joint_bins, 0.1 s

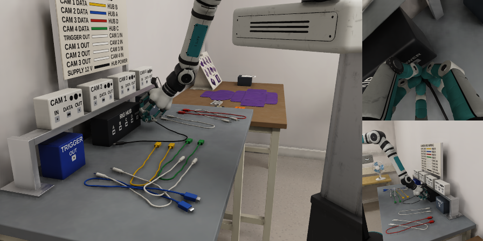R joints -8 78 77 113 26 36, 739 205 50, 48 48 -73, -52 -52 -68, 13, tips 0 -14 143, 8 -3 141, 11 10 144, -11 10 143, -9 -3 141. Torso joints 930. Base. Camera -416 652 401, 84 -45 -29, -47 -88 0

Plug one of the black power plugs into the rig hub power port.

128 129 128 133 130 122 0 128 128 128 128 128 128 128 128 128 128 128 128 128 128 128 128 128 128 128
